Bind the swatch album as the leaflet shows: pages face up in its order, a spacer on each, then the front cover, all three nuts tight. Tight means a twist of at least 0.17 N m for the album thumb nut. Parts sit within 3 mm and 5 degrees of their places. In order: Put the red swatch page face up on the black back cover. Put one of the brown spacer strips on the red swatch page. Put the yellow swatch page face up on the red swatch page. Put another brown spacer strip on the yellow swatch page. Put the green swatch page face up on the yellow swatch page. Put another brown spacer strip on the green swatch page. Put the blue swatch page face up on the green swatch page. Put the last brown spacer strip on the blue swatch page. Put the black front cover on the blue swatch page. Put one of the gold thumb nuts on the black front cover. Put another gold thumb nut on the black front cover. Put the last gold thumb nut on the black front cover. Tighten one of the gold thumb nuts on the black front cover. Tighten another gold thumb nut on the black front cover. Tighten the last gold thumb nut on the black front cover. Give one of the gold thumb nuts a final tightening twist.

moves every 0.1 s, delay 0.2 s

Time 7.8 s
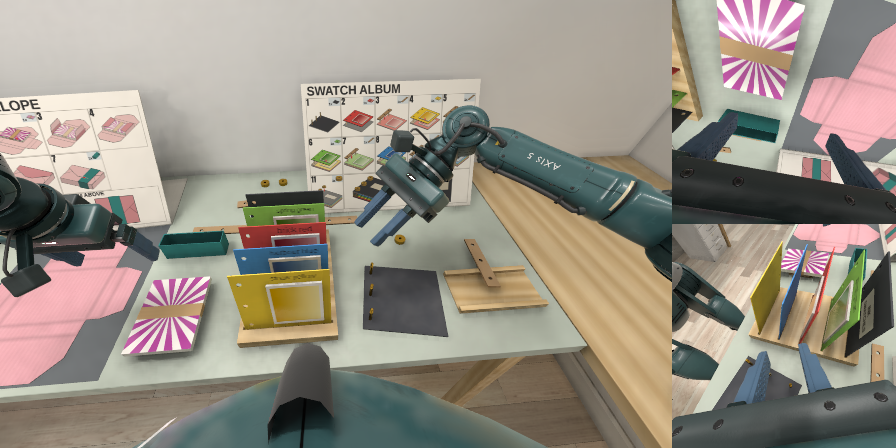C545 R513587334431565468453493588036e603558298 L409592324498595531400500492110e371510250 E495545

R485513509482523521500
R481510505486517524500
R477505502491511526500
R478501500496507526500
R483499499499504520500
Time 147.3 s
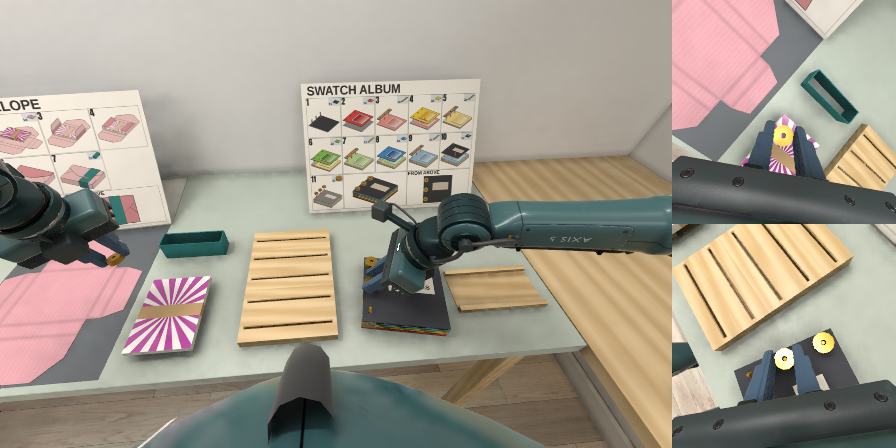C545 R516610324452586515531500595022e612547294 L410590325498595531583484554023e366533247 E495545

R500502500
R500503500
hold
hold
hold
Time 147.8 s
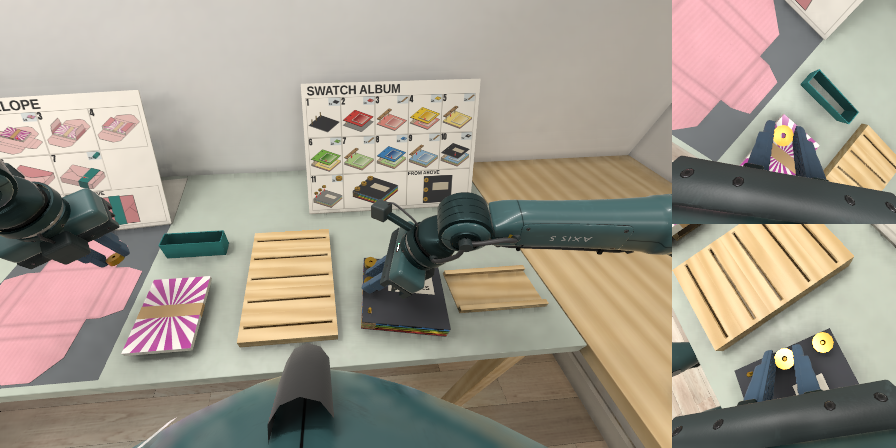C545 R516610324452586515531500595022e612547294 L410590325498595531583484554023e366533247 E495545

hold
R500501500
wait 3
R500502500
R500503500
hold
hold
R500502500
R500502501499500500514
hold
R499501500
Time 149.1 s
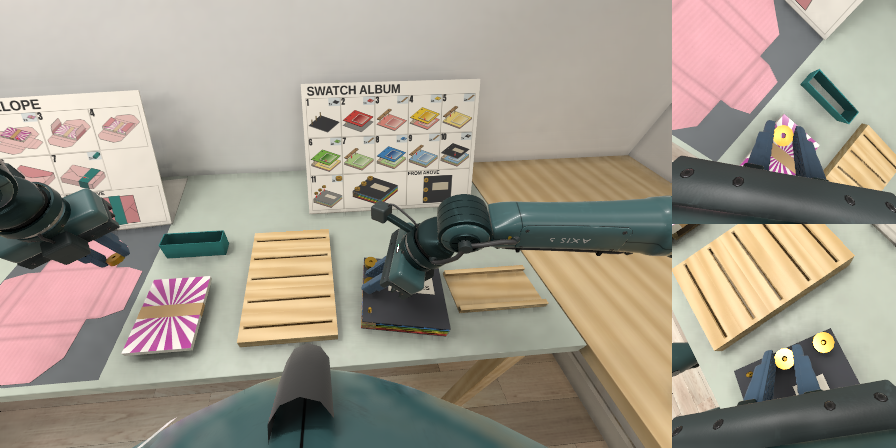C545 R516610324452586516531500595022e612547294 L410590325498595531583484554023e366533247 E495545

hold
hold
hold
R501491500 L506501502500502500500
R504482500e505488497 L515502505501505500500
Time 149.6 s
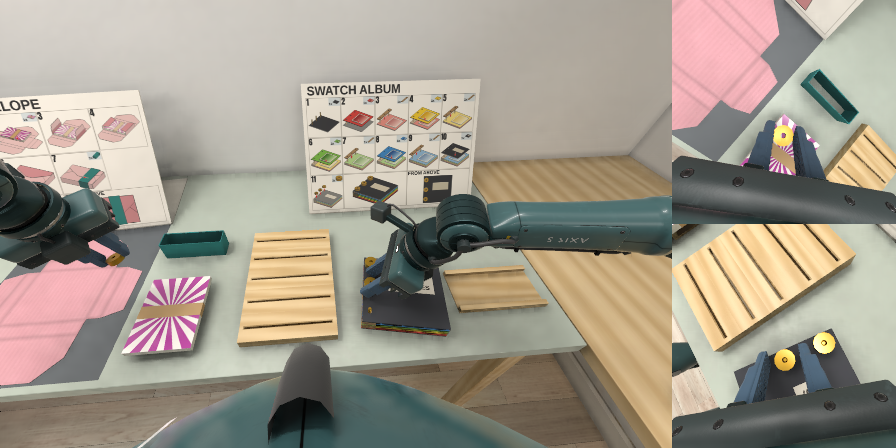C545 R516611324452586515531501595036e611547294 L410590325498595531583484554023e366533247 E495545

R519479502 L529504509501510501500
R536482503 L541506512501514501500
R549487504500500500500 L554506513502517501500
R553492504 L561505512503519501500e519493545
R556494505 L565505510503520501500e523493547
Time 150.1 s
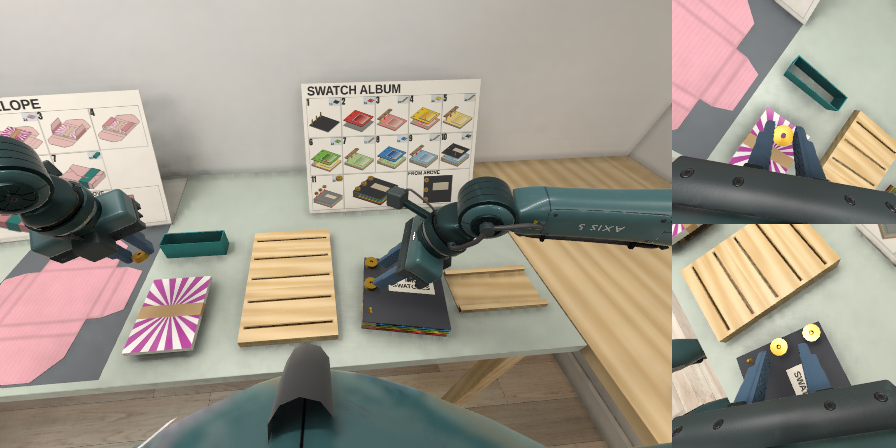C545 R526602325452586515531501595036e621542283 L423592329502595532591485539023e370532260 E495545

R556494505 L564506508503519501500e527496546
R551495505 L565507504503518500500e532500545
R543496504 L565507499504517501500e534498542
R530496503 L565507494504518501500
R519497501 L563506490504518501500
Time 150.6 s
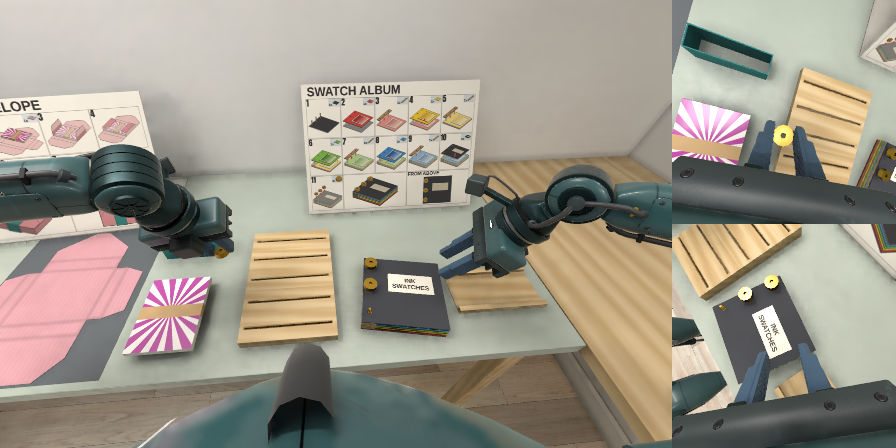C545 R551600327452586515531501595036e629540266 L454596333511593535598485509023e381530280 E495545

R508498501 L562505487505518501500
L562506483506518502500
L562506479506520502500
R500501500 L559506477506521503500
L556507475507522503500
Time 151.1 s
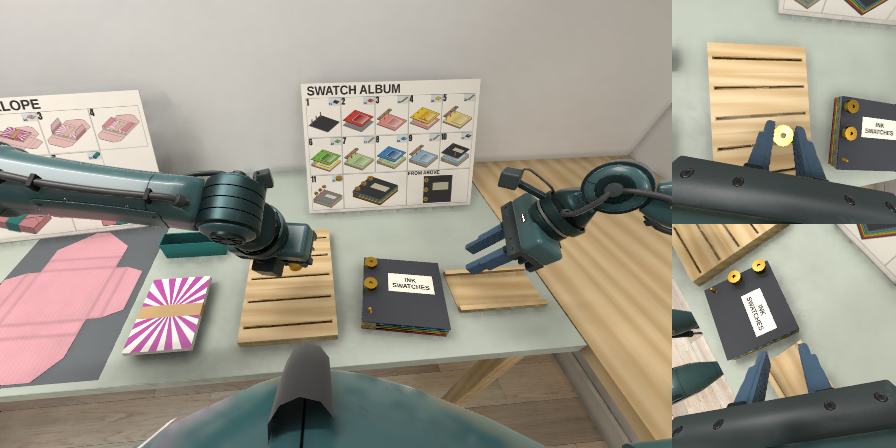C545 R561598328452586515531501595036e631539260 L490599325520590538596490473023e408531301 E495545

L552510474508521503500
L537513480506516502500
L520515488503509502500
L507514495501504501500
L502510499
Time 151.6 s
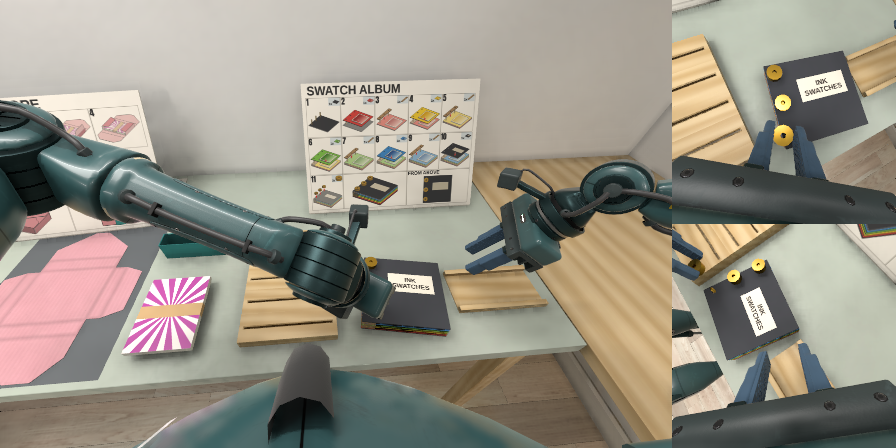C545 R561598328452586515531501595036e631539260 L514603314528587540582499443023e427534308 E495545

L500505501
hold
hold
hold
hold
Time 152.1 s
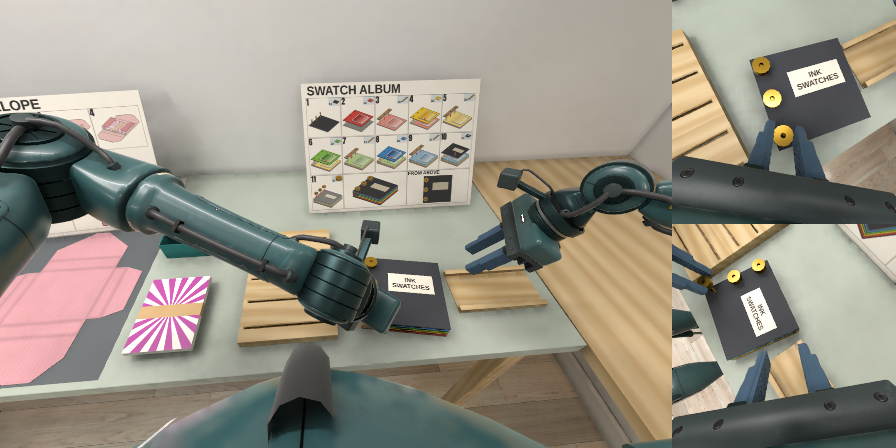C545 R561598328452586515531501595036e631539260 L516608313529587540580500440023e430537308 E495545

hold
L499500501
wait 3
L501501500
hold
L502503500
L503504500
L502505500
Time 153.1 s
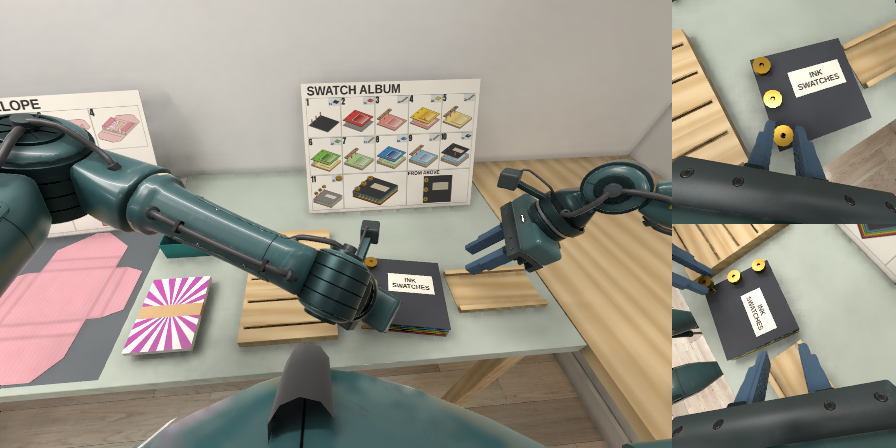C545 R561598328452586515531501595036e631539260 L516608313529587540580500440023e430537308 E495545

L501505500
L500504500
L500503500
hold
hold
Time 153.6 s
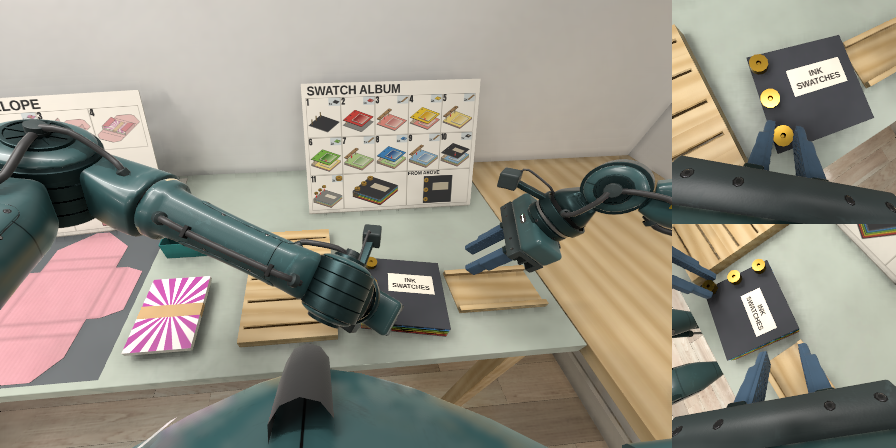C545 R561598328452586515531501595036e631539260 L517610313529587540580500440023e431538309 E495545

L500501500
hold
hold
L500501500
L500502500
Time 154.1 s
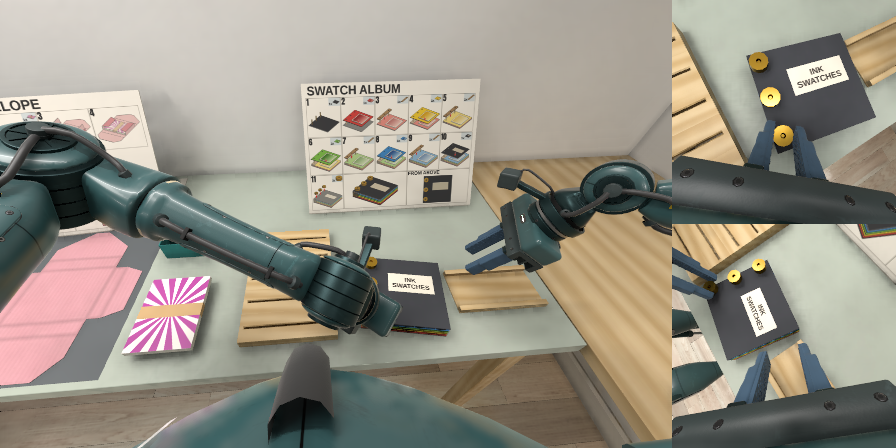C545 R561598328452586515531501595036e631539260 L517611313529587540580500440023e431539309 E495545

L500502500
hold
hold
L500500500500500500514
L500500500500500500513
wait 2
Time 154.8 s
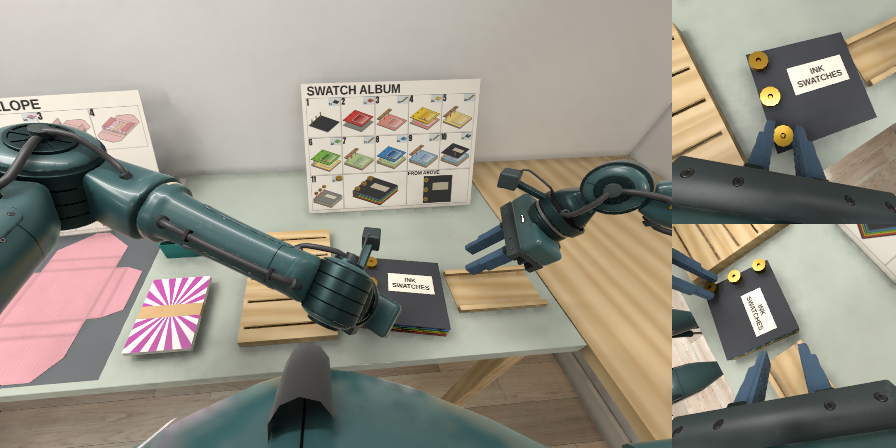C545 R561598328452586515531501595036e631539260 L517611313529587540580500440024e431539309 E495545

hold
hold
R499500500498504500500 L500489500
R498501499495508501504 L500477500
R496501498490516503500 L500464500
R494503498485524505500 L501457500500499499500
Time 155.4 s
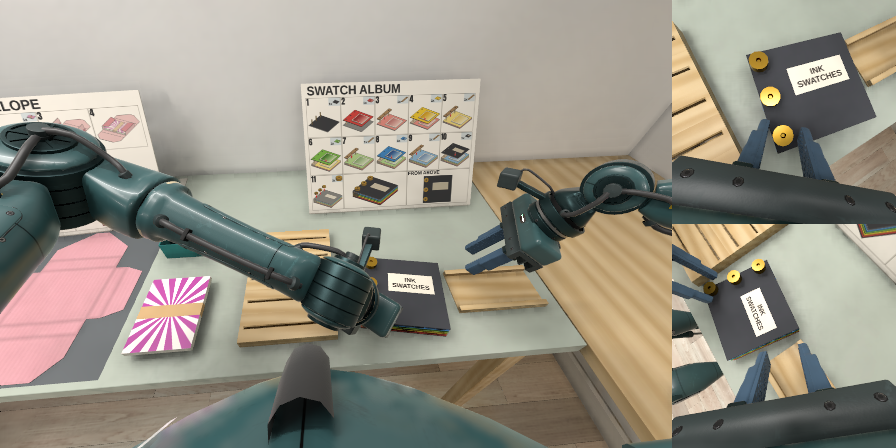C545 R560598327452587515534503594036e631539260 L517608313529587540580500440036e431536308 E495545

R492503497481531506500 L501458500498493498500
R491504496478535507500 L500466500495486496500
R491505496477537507500 L500479500491475492500e500493500
R491505496476538507500 L499491501488466488500
R491505497476539507500 L499499500487460487500
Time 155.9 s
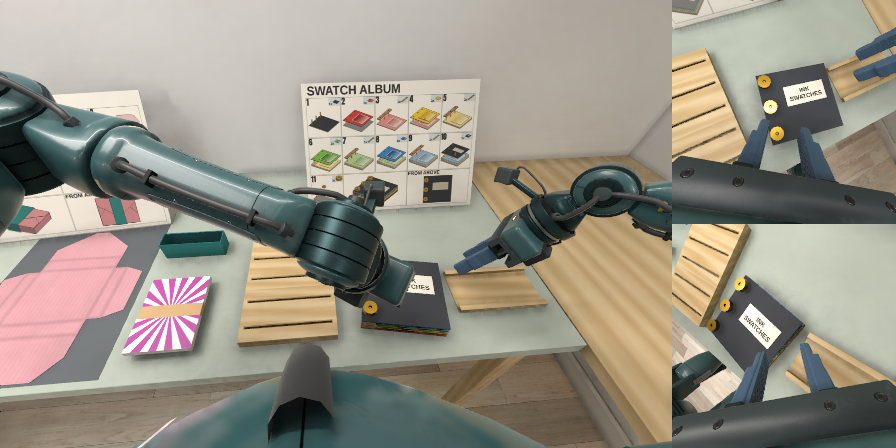C545 R557600326450586512572533561040e630540263 L517589313528588540588494452036e429527308 E495545

R490505497476538507500 L499502500486458487500
R490505496476538507500 L500501500486457486500
R490505496475538506500 L500501499486457486500
R491505496475538506500 L500501499486458486500
R491505497474537505500e498499508 L501501499486458486500
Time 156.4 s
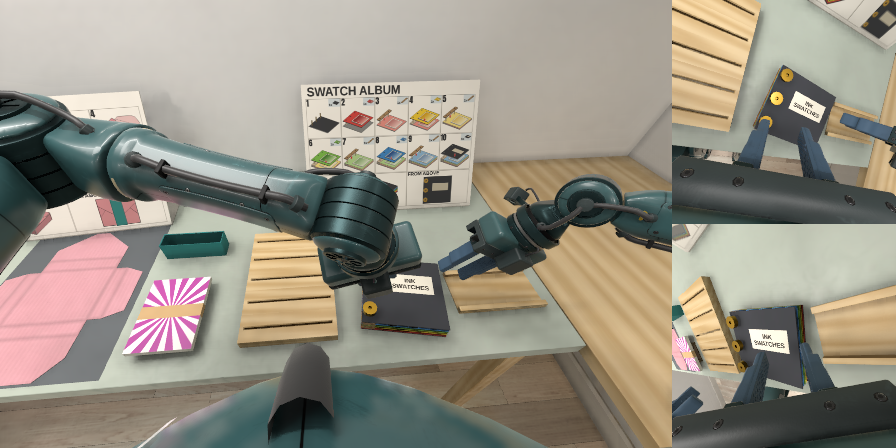C545 R552603324447584511584554493040e630541264 L516589313522591536594470518036e431533308 E495545

R491505496474537505500e497498508 L500501500487457487500
R491505497474538505500e498499506 L500501500488457488500
R491506495474538505500e498501505 L500500500489456490500
R490506496474537505500e498501507 L500500499490455491500e509507500
R490505497475536505500 L499501499490456492500
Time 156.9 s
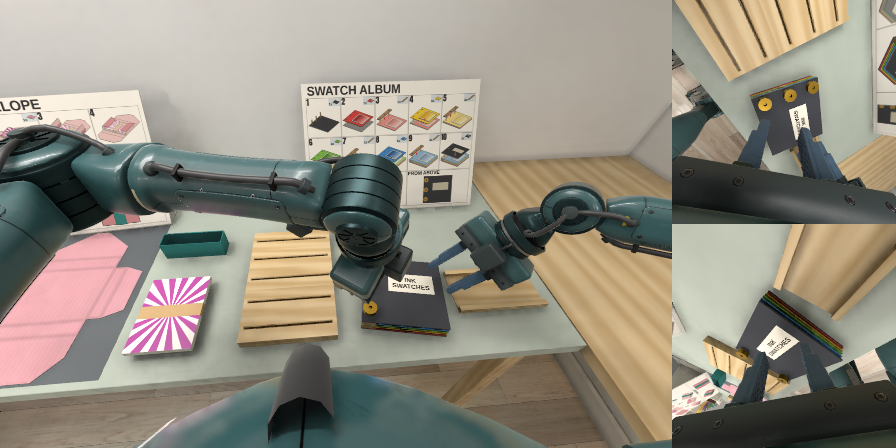C545 R547605322446583509549540422040e629540268 L516589313519594529545466583036e432541309 E495545

R491506498476534505500 L499501500490455492500
R494512497483523503500 L499501500490455492500
R497515498492512502500 L500500500491455493500
R499512499 L500500499491455493500
R499508500 L500500499491455492500
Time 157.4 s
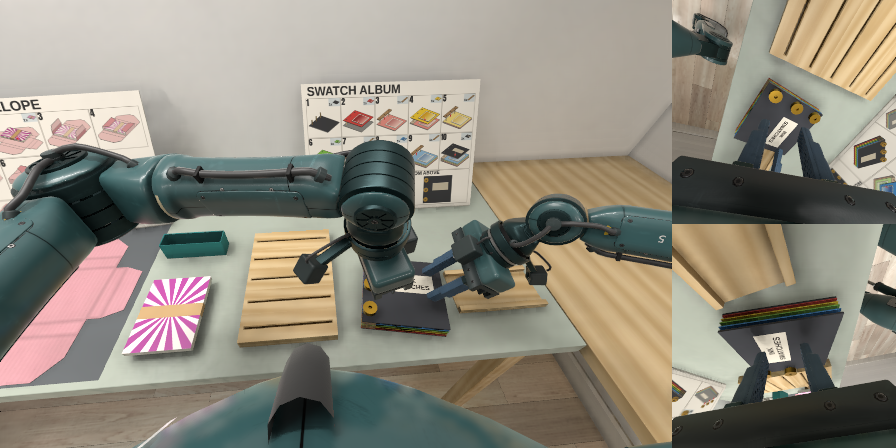C545 R542609321443582507492503400040e627541271 L515589313512596523465482592036e435547309 E495545

R500505500 L500500499492455493500
R500505500 L499501500493454495500e505500500
L500501501494454496500e504490502
L500500501494454497500e503484503
L500500500494454498500e505489502
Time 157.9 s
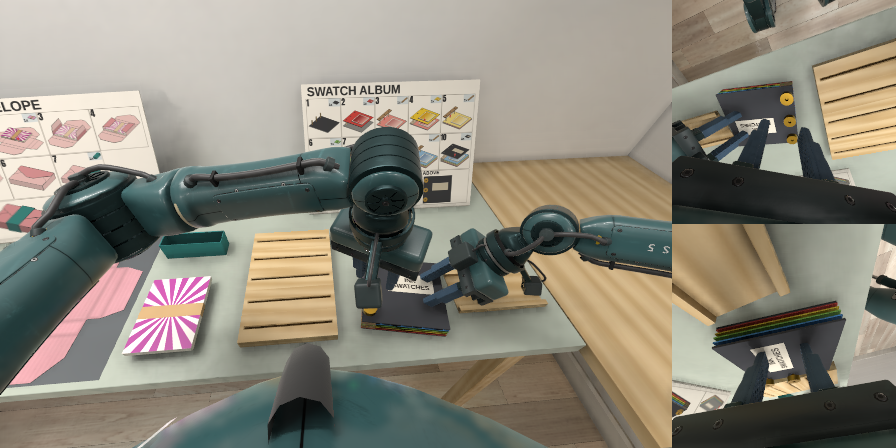C545 R542612321442581508488501401040e627542271 L515590312507598516408500538036e438552308 E495545

L500499500495453499500
L500500499495454499500e505491501
L500501500495454498500e503491501
L500500500495454498500
L500503499495455499500
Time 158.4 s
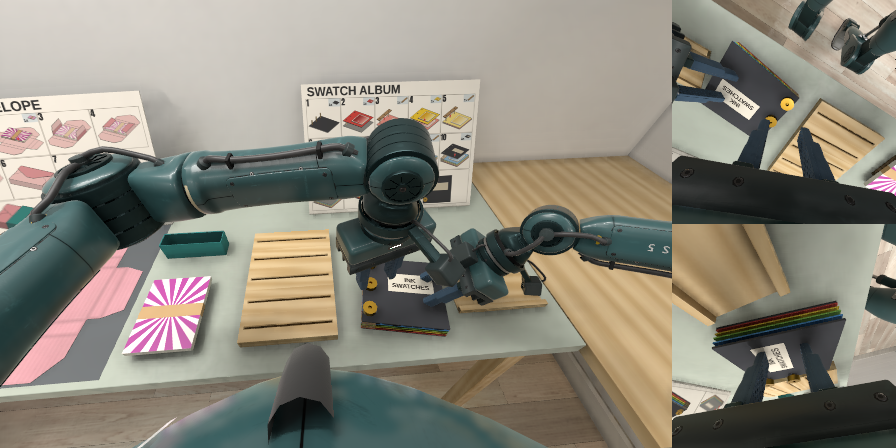C545 R542612321442581508488501401040e627542271 L515590311499600509410503457036e441546309 E495545

L500512500496464499500e501509499
L500523501497474499500e499513498
L500533501499486500500e497518497
L500537499e498518497
L499531500500500500500
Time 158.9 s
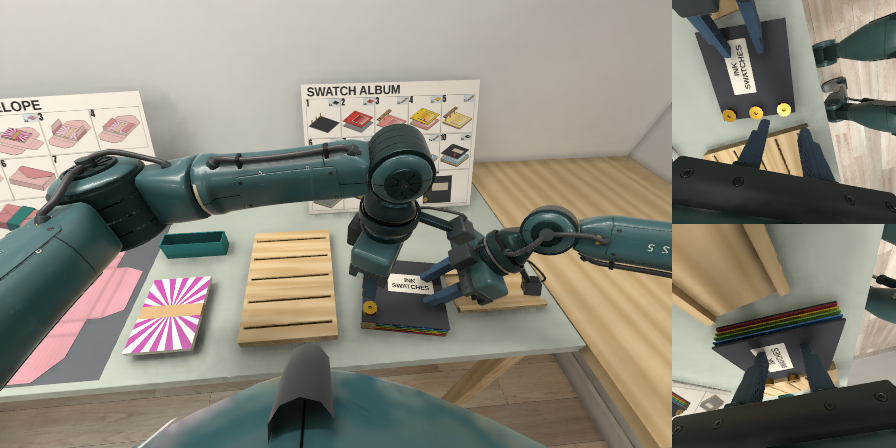C545 R542612321442581508488501401040e627543271 L515596311498600500461499408036e441551308 E495545

L499520501
L500510501
hold
hold
L500500500
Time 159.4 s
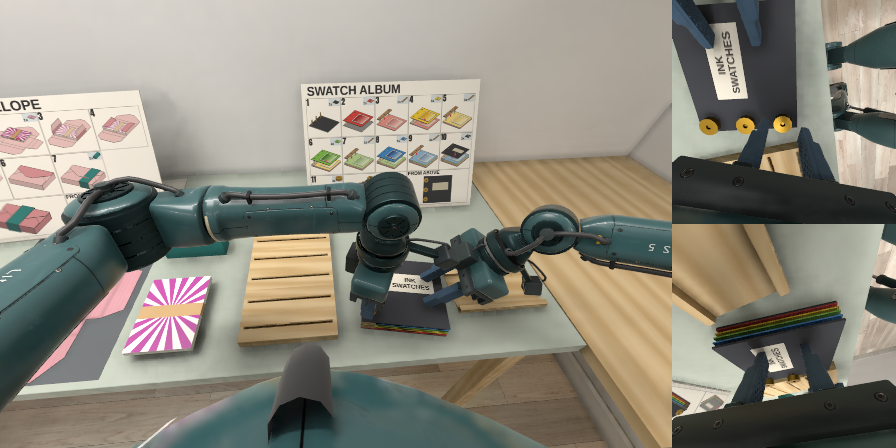C545 R542612321442581508488501401040e627542271 L515607311498600500462499408036e441555307 E495545

hold
L500504501
L500509501500500500497
L500513501500500500507
L500514501
L500511501
L500508501
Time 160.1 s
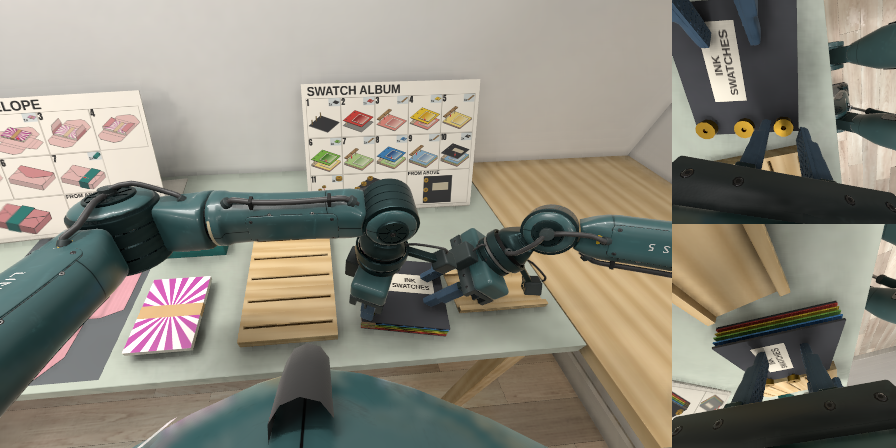C545 R542612321442581508488501401040e627542271 L515611311498600500462499408033e441558307 E495545

L500504501
hold
hold
L500500500500500499467
hold
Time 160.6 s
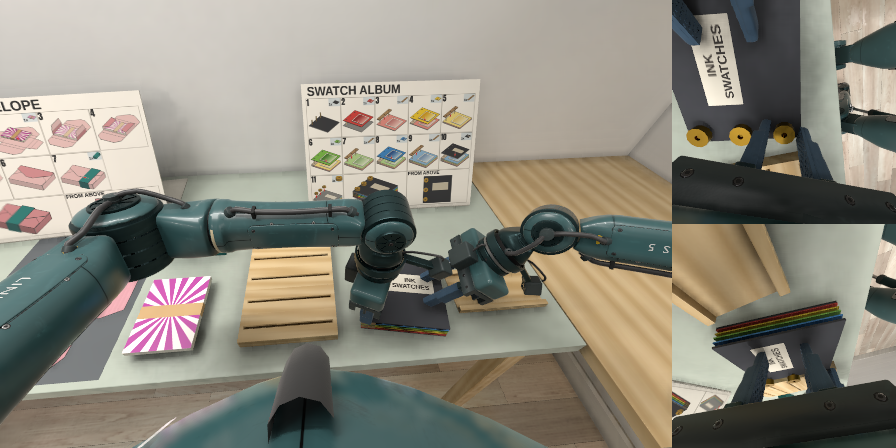C545 R542612321442581508488501401040e627542271 L515614311498600500462500408033e441559307 E495545

hold
hold
hold
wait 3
L500500501499523501500
L500500501499547501500
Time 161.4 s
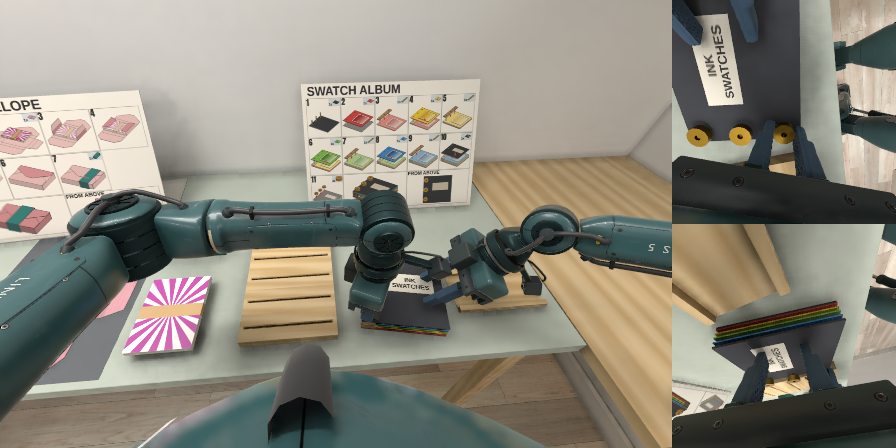C545 R542612321442581508488501401040e627542271 L515614311499600500462500408024e440559306 E495545

L500501501500558500500e501488503
L500501500500559500500
L500501500500560501500
L500501500500559501500
L500501500499559501500
